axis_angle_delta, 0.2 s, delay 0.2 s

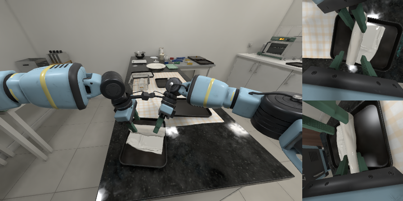R 511 -23 38, -46 40 -79, 84 -8 -53, 26. L 514 68 69, 10 -25 -96, -99 9 -13, 52. Base. Head 0 35. Camera 209 0 409, 82 0 -57, 0 -100 0

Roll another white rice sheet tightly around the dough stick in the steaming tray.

right position: 0.0 0.0 0.0; rotation: 0.37 -0.86 -0.36 0.1; gripper: 2.4
left position: 0.9 0.0 -0.1; rotation: 0.10 0.99 0.00 16.6
base: 0.0 0.0 0.0
